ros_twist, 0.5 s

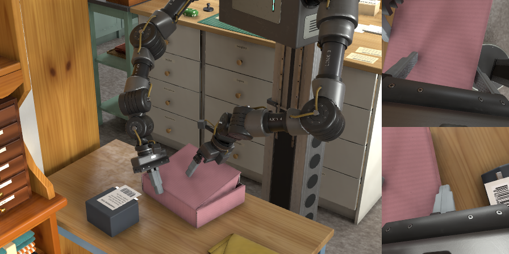R 544 24 59, 4 50 -86, 100 4 7, 0. L 389 54 94, 16 -46 -87, -99 -7 -14, 110. Base. Camera 1425 1277 1109, -55 -68 -47, -78 63 0

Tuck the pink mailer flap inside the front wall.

right_twist: {linear: {x: 0.000, y: 0.000, z: 0.000}, angular: {x: 0.00, y: 0.00, z: 0.00}}
right_gripper: {position: 0.000}
left_twist: {linear: {x: -0.003, y: 0.001, z: -0.002}, angular: {x: -0.01, y: 0.03, z: 0.00}}
left_gripper: {position: 0.110}
cmd_vel: {linear: {x: 0.000, y: 0.000}, angular: {z: 0.000}}
